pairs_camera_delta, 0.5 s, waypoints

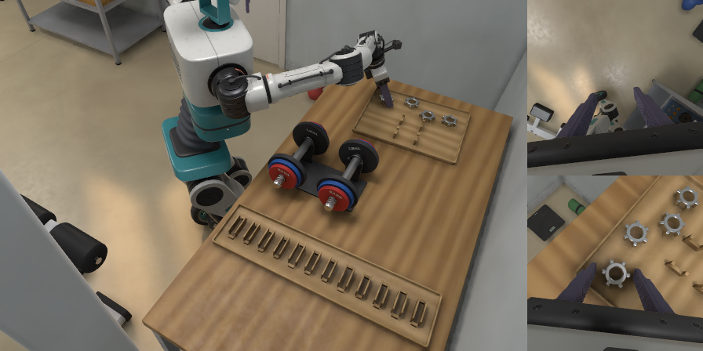R 458 -294 1514, 43 57 70, 5 76 -65, 75. L -110 -687 1685, 2 65 76, 99 -14 10, 75. Base. Camera 988, -1 -65 -76

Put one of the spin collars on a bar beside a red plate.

R: position x=-1 y=+0 z=+0 grip=-40 | L: position x=+0 y=+0 z=+0 | base forward=+0 left=+0 turn_left=+0.0
